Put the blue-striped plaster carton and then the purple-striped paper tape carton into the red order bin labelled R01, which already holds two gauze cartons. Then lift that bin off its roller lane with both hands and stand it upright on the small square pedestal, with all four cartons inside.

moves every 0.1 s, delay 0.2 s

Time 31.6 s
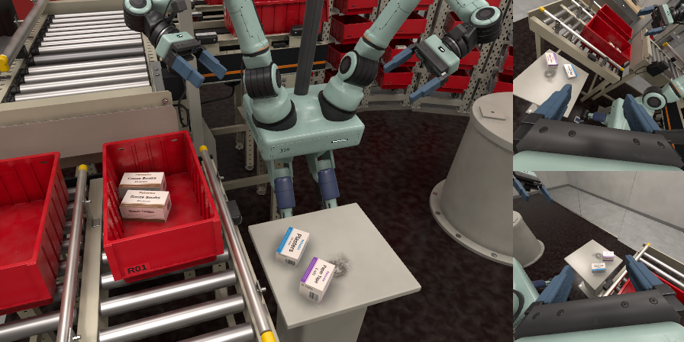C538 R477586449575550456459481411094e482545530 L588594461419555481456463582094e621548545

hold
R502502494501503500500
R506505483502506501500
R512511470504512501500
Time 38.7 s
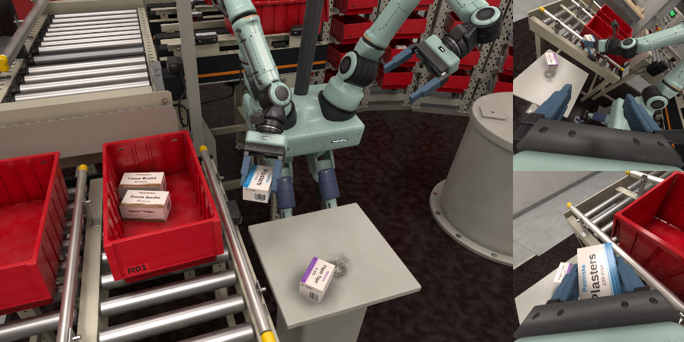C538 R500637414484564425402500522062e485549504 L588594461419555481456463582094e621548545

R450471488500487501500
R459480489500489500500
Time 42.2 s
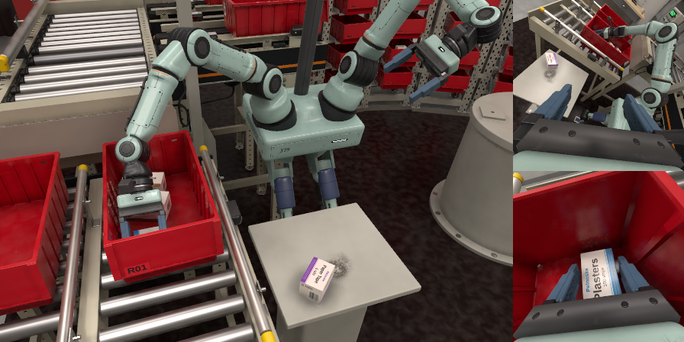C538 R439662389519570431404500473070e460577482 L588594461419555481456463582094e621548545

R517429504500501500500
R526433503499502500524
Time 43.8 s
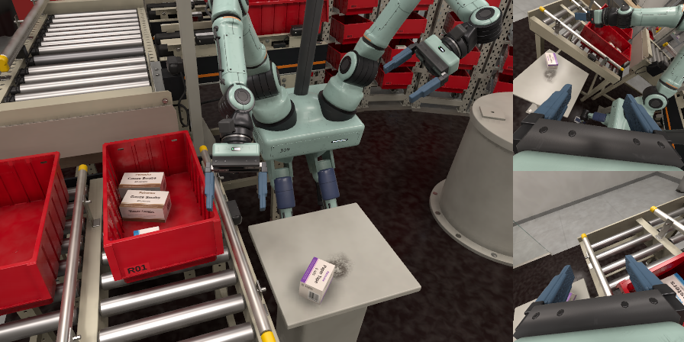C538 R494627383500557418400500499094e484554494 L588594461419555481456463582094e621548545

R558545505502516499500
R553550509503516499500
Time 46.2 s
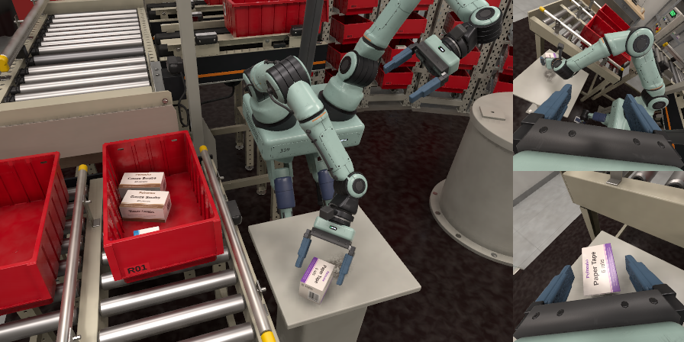C538 R538686387464567435413500549094e520592457 L588594461419555481456463582094e621548545

hold
R500501499500500500460
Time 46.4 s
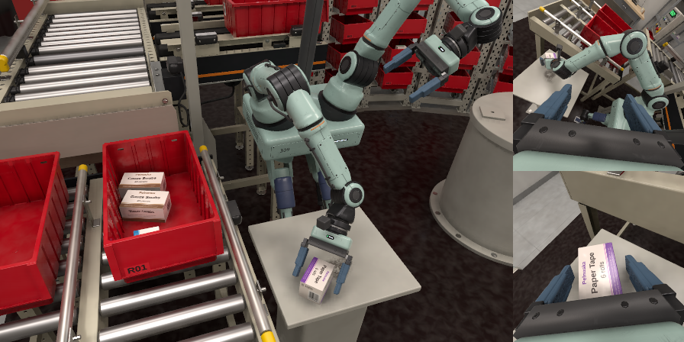C538 R537691385464567435412500548094e520595456 L588594461419555481456463582094e621548545

R500501499500500500460
R500501500500500500460
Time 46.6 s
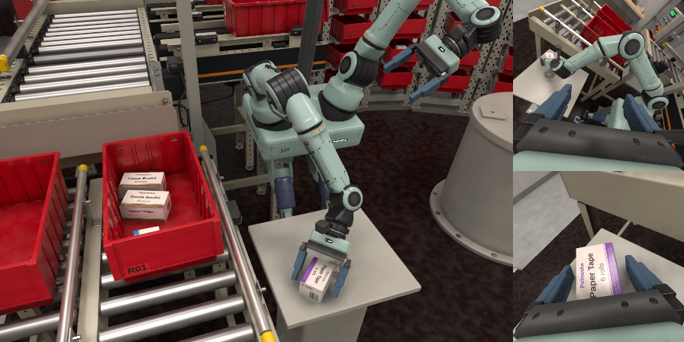C538 R536692384464567435412500548094e520596455 L588594461419555481456463582094e621548545

R500501500500500500490
R500500500500500500490
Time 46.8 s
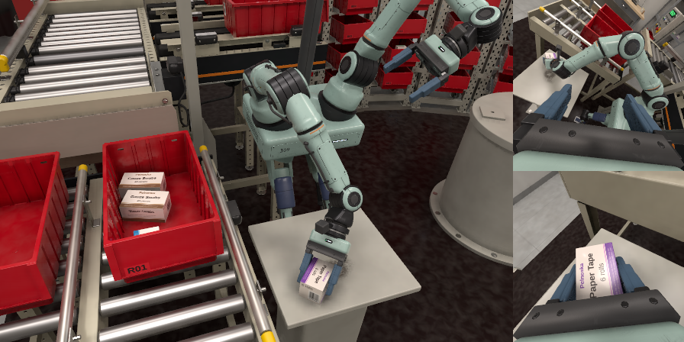C538 R536692384464567435412500548060e520597455 L588594461419555481456463582094e621548545

R500493500500500500490
R500482500
R500467500
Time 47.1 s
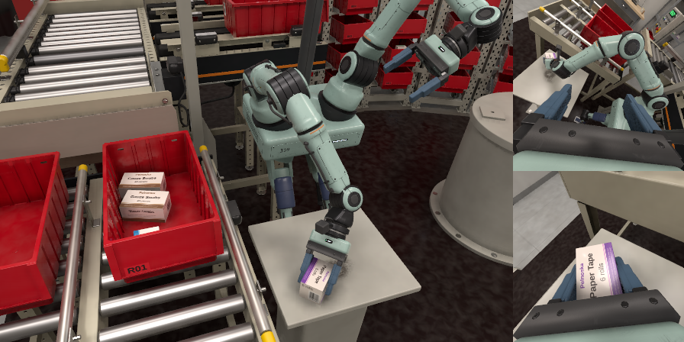C538 R536692384464567435412500548059e520597455 L588594461419555481456463582094e621548545

R500455500
R500452500
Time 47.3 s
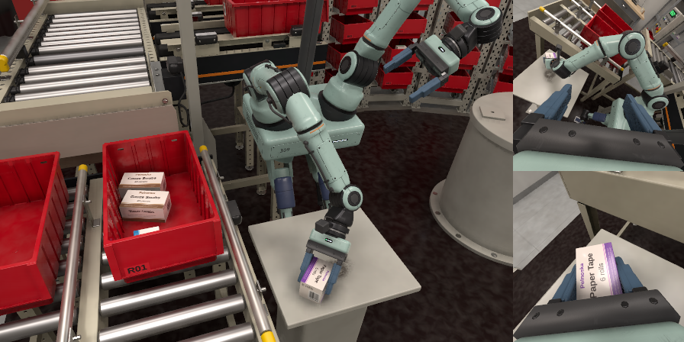C538 R536691384464567435412500548059e520595456 L588594461419555481456463582094e621548545

R500455500
R500468500
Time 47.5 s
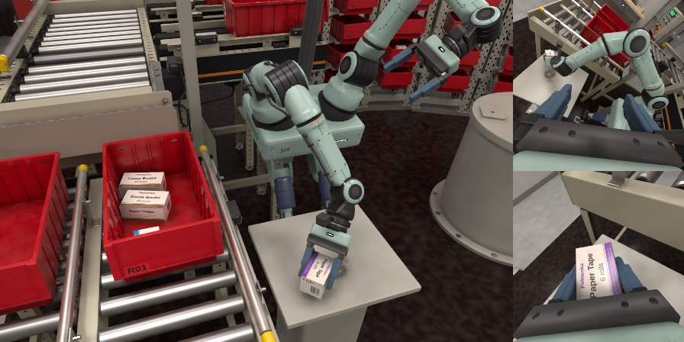C538 R536684384464567435412500548059e519591457 L588594461419555481456463582094e621548545

R500481500
hold
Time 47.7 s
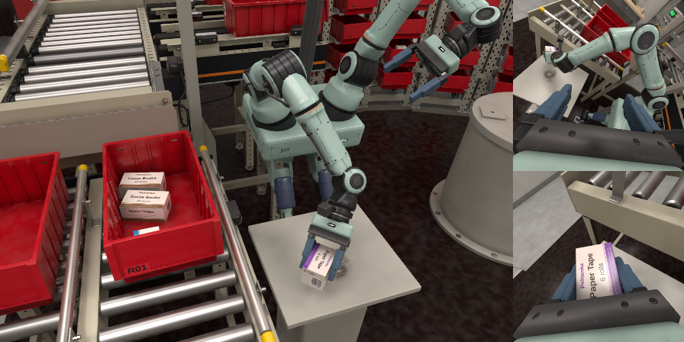C538 R536677384464567435412500548059e517586459 L588594461419555481456463582094e621548545

hold
hold
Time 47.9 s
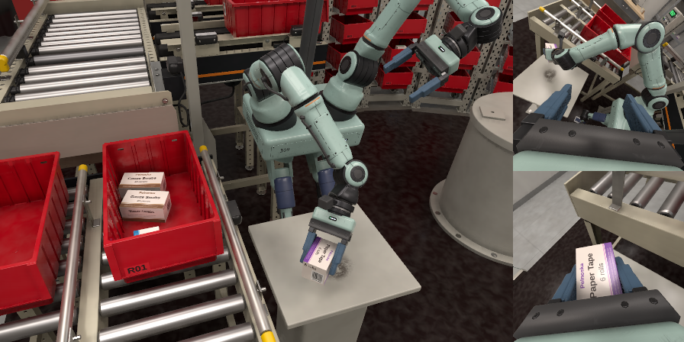C538 R536673384464567435412500548059e516584460 L588594461419555481456463582094e621548545

R495488499499495500500
R489474498498490500500
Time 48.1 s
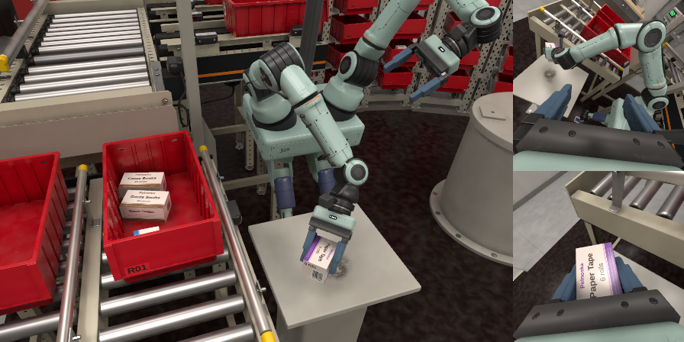C538 R536672384464567435412500548059e516583461 L588594461419555481456463582094e621548545

R482458497497484500500
R477447497497480500500
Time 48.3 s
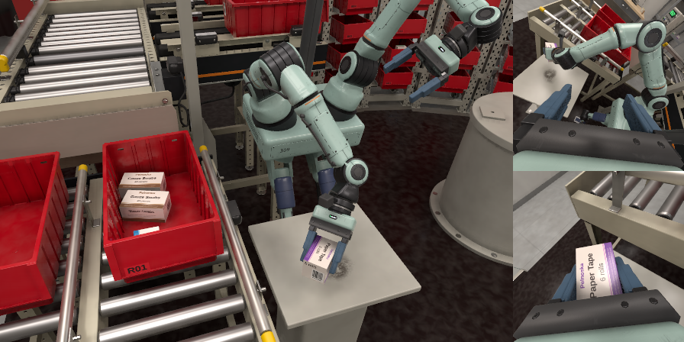C538 R536672384465567434412500548059e516583461 L588594461419555481456463582094e621548545

R474441497496477501500
R471438498496476501500
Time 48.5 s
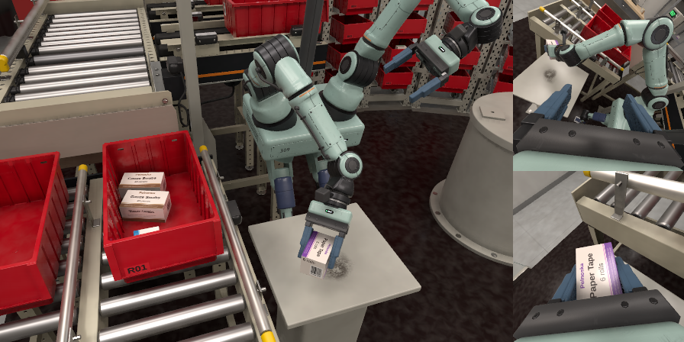C538 R534666383470566431409501541059e512578463 L588594461419555481456463582094e621548545

R467439499496475501500
R462440501496475501500
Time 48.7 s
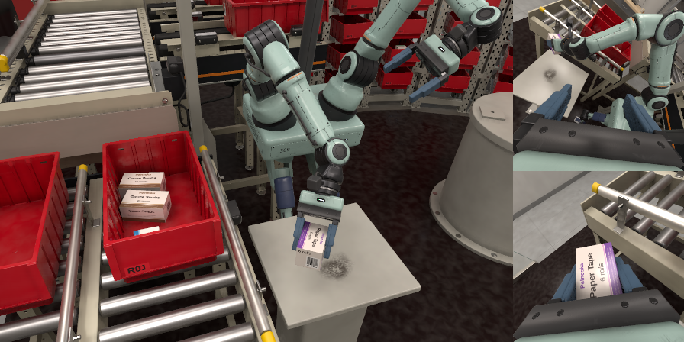C538 R530657383478564427405501530059e505571469 L588594461419555481456463582094e621548545

R457444503497476501500
R454449505498478501500
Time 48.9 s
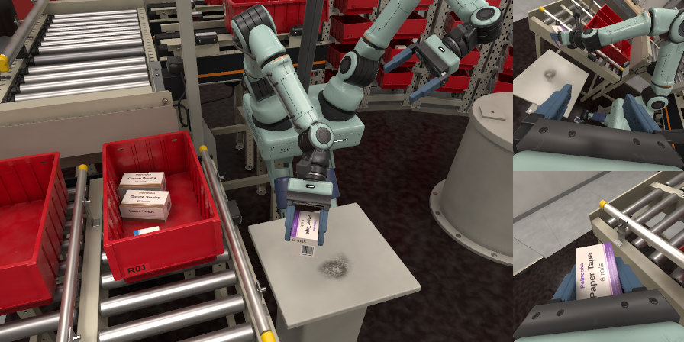C538 R525647382488562423401501517059e498564475 L588594461419555481456463582094e621548545

R458461506499483501500
R465473506499487501500
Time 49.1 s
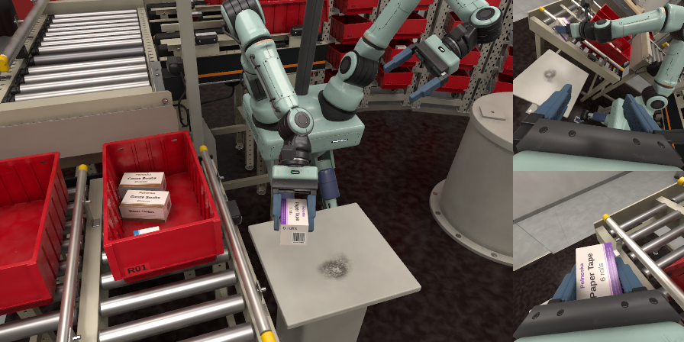C538 R519638383498561421400501503059e492559483 L588594461419555481456463582094e621548545

R472482505500491500500
R476486504500493500500e500493513
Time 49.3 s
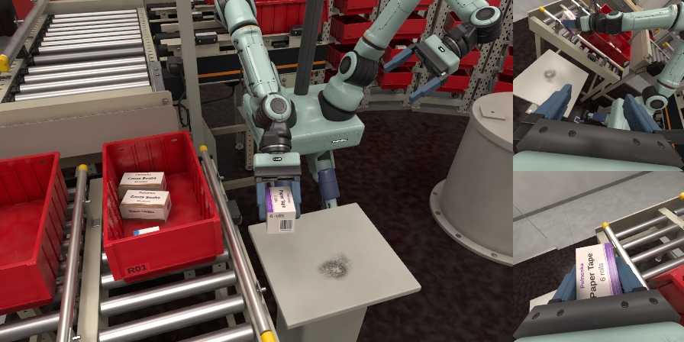C538 R512631383506560421400500492059e488555490 L588594461419555481456463582094e621548545

R476487504500493500500e503493511
R467486506501492500500
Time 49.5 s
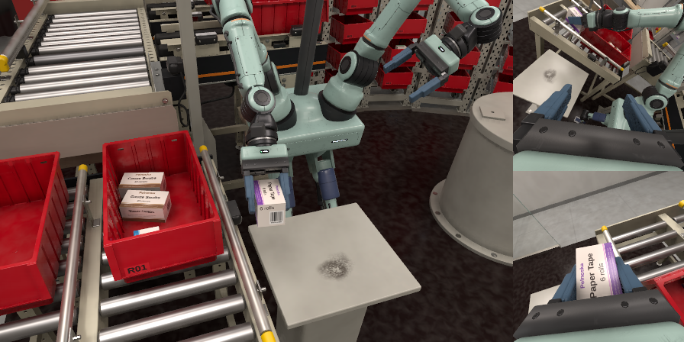C538 R507628384511560421401500486059e486554493 L588594461419555481456463582094e621548545

R453485510501491501500
R439487513503490501500
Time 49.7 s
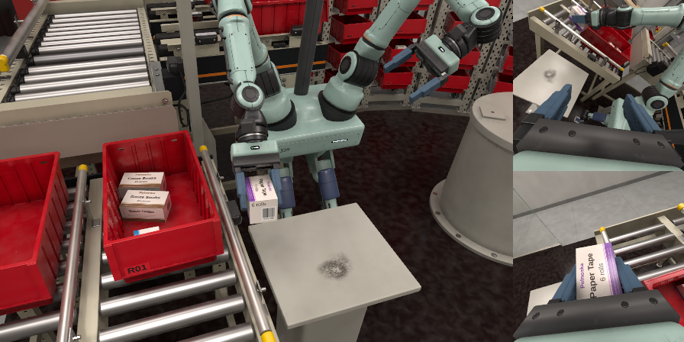C538 R503626385514560421402500483059e486552495 L588594461419555481456463582094e621548545

R432491516504490501500
R429497517504491501500
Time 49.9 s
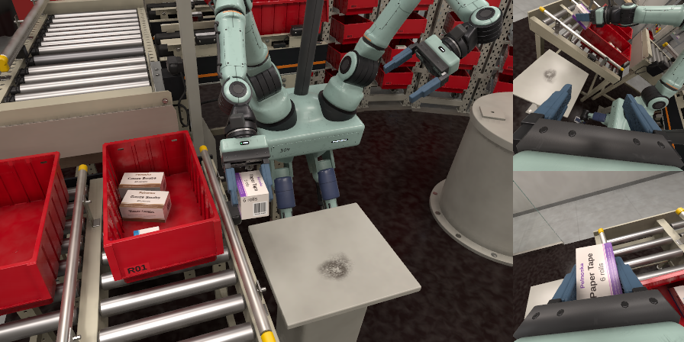C538 R497624386517560422402500478059e486551497 L588594461419555481456463582094e621548545

R430503518504492501500
R435514517504493501500
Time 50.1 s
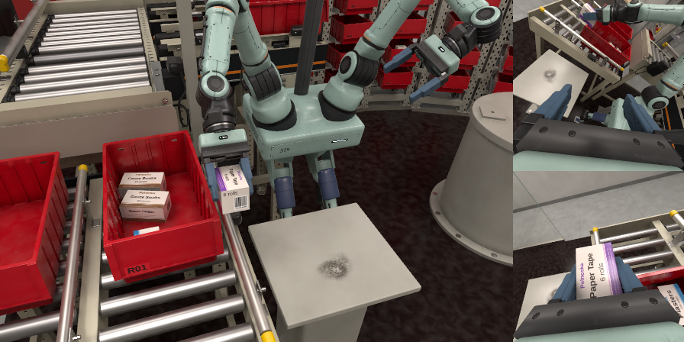C538 R487622388521562424404500473059e484551499 L588594461419555481456463582094e621548545

R443526515503493501500
R457540511503495501500 L492502499501498500500
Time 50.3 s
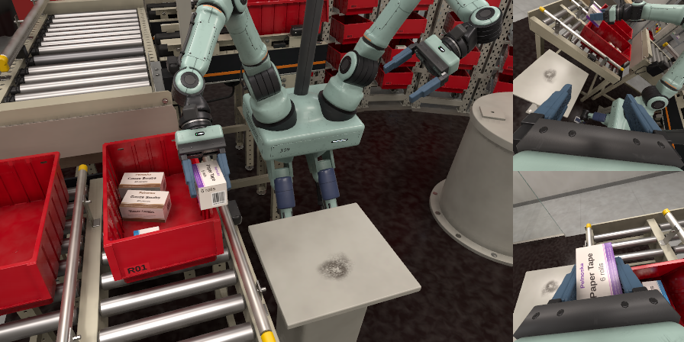C538 R476622391525564427405500468059e482552498 L588594461419555481456463582094e621548545

R472551507502496501500 L482505496503496501500
R487558503 L466508494505493502500
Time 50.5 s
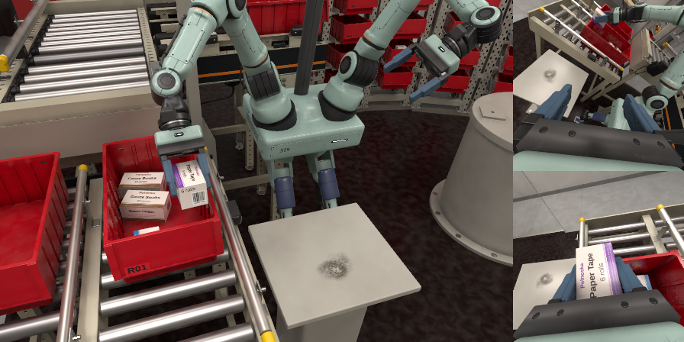C538 R466625393527566429407500465059e481554495 L588594461419555481456463582094e621548545

R497562501 L453512491507490504500
R503561500 L443514490508487504500
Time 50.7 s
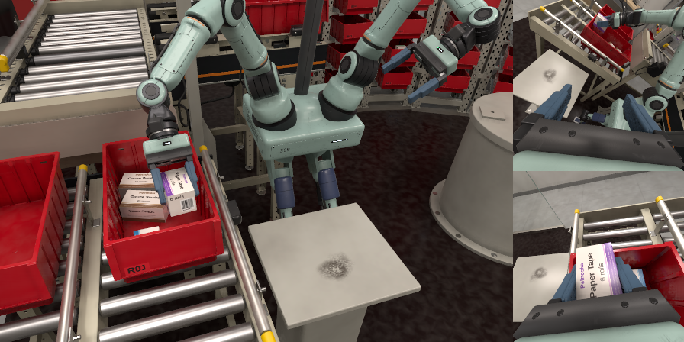C538 R460632395529567431407500462059e480557490 L586595461419555480455462581094e621548545

R506557500 L437516489509486505460
R506550499 L436516489509486504460
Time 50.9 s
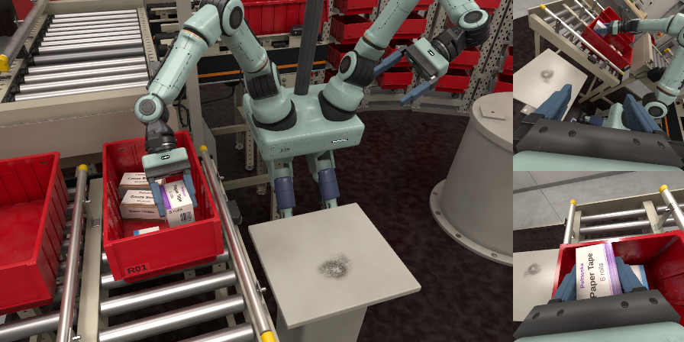C538 R459642395529567432408500461059e480561485 L579597460419554478452459577094e620548545

R505543499 L439516489509486504473
R503537499 L448513491508488504500
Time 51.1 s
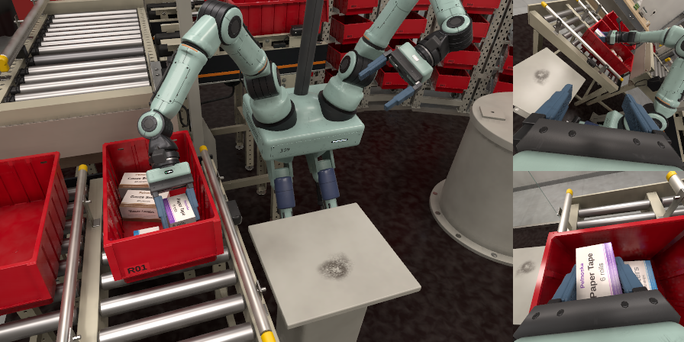C538 R460651395529567432408500461059e479565481 L570599458419554475447454571077e619548545

R502532499 L459511493506490503500
R501523500 L474507495
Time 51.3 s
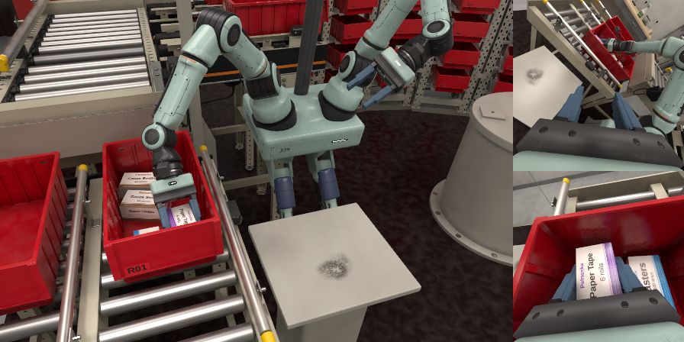C538 R461659395529567432408500461059e478568477 L560601456420553472443449565050e619548543

R500514500 L486504498502496501500
R500505500
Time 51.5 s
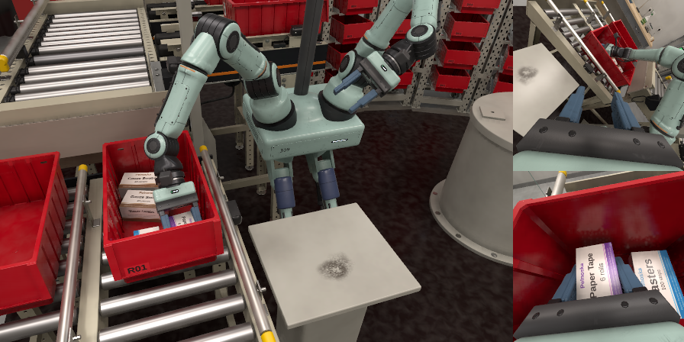C538 R461664394529567432408500461059e478571475 L552603455421553469441446559050e618548541

hold
L500500500500500500500
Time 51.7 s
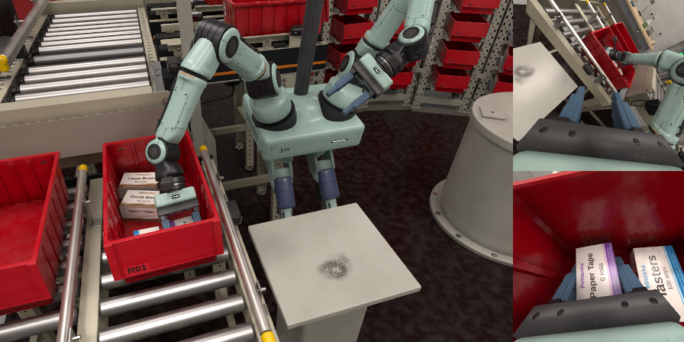C538 R461667394529567432408500461059e478573474 L549604454421553468439444557050e617548540

hold
R500500500500500500514
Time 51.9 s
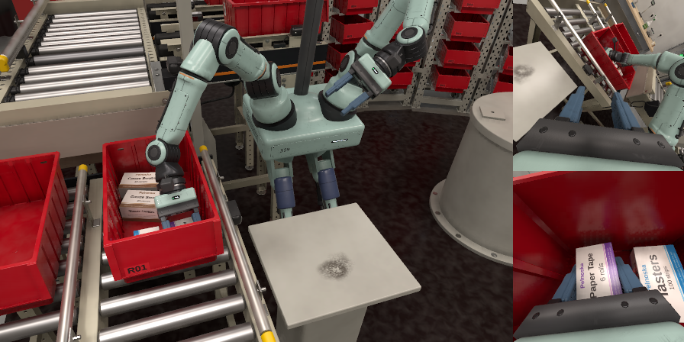C538 R462667394529567432408500461059e477573473 L549604454421553467439444556050e617548540

R500500500500500500508
hold
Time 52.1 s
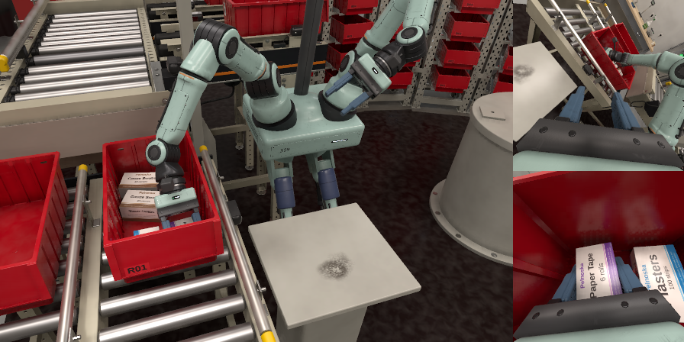C538 R462667394529567432408500461059e477573473 L549604454421553468439444556050e617548540

R500493500 L492502498501498501500
R500482500 L482504496503496502500
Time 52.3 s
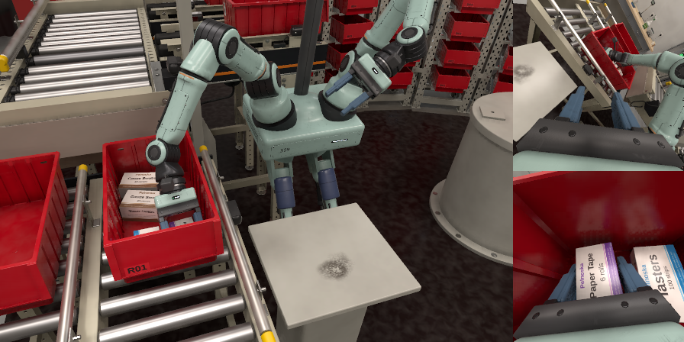C538 R462667394529567431408500461067e477573473 L549604454421553468439444556050e617548540

R499467500 L466509494505492503500
R498455501 L453512492508489504500
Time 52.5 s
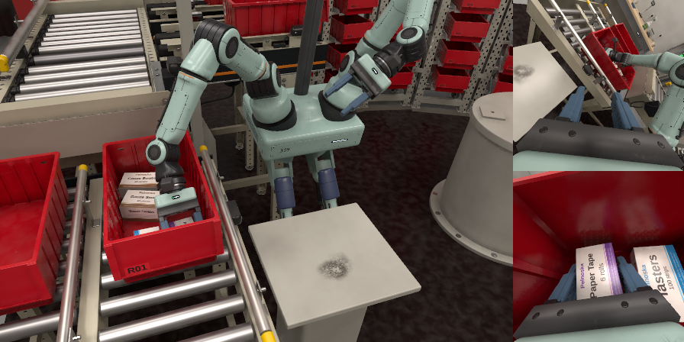C538 R462666394529567431408500461067e477573474 L548605454421552467439444556050e617548540

R493445503 L443515490509486504500
R488440506500500501500 L438516489510484505500
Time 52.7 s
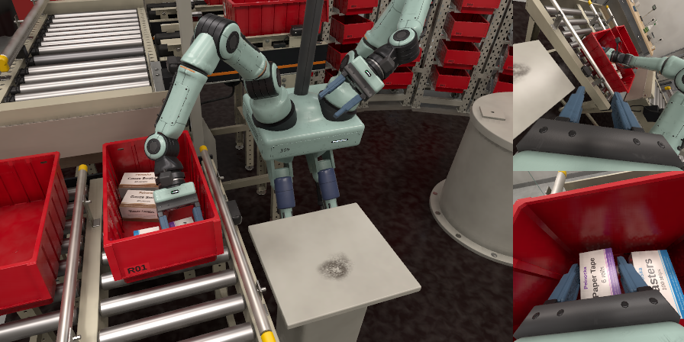C538 R461661394529567431408500461067e478570475 L543606453422552465438441552050e617548538

R482438508 L435517488511483505500
R477438511500501502483 L434518488511483505500
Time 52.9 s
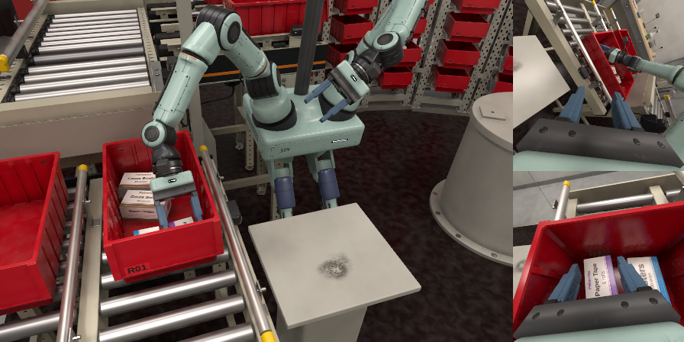C538 R460653395529567431408500461067e478566479 L534608451423552462436437544050e615549534

R469444514500501502500 L435518488511483505500
R460452517499502503500 L435519488511483505500
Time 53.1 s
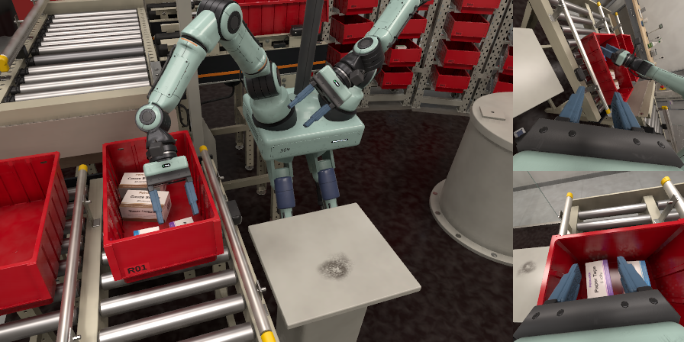C538 R458643396528567431408499461067e479562484 L524611449426553459434433534050e612550528

R450467521499502504500 L435520488511483505500
R442481523499503505500 L435522487511483505500e446514469
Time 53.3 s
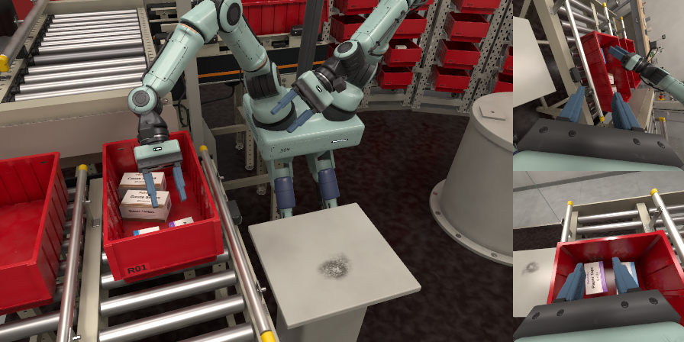C538 R453634398527567431408498462050e479559489 L514614447428553456433429524050e606551522

R438493524499503505500 L436524487510483505500e449521466
R436501525499503506500 L438527486510483505500
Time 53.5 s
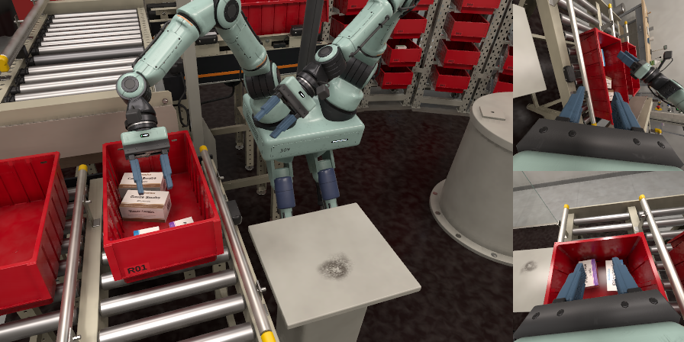C538 R445628401524567430407496463050e478557492 L503617445431554453434426513050e598552517

R438505524498503506500 L441529487510484505500
R441506523498503506500 L445529487510485505500
